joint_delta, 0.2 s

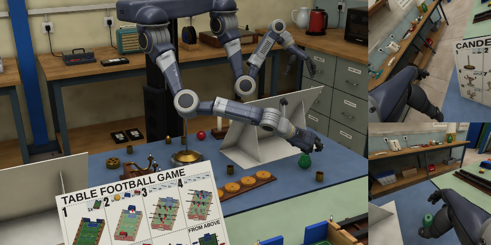R joints 7 49 -55 44 81 -42 -3, 606 74 100, -24 59 -77, 93 38 0, 72, tips 15 3 124, 23 90 125, 6 91 125, -10 40 66, -21 40 59. L joints -5 32 51 126 -13 -111 -30, 372 399 267, 0 0 -100, -88 -47 0, 96, tips 15 12 123, 21 -106 124, 4 -106 125, -13 -107 122, -28 -104 102. Torso joints 694. Base. Camera 1296 -1252 811, -66 65 -39, 71 70 -3

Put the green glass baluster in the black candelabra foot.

R490495508482508510479501t500500500i501500500m500499500r500500500l500499500 B500500500
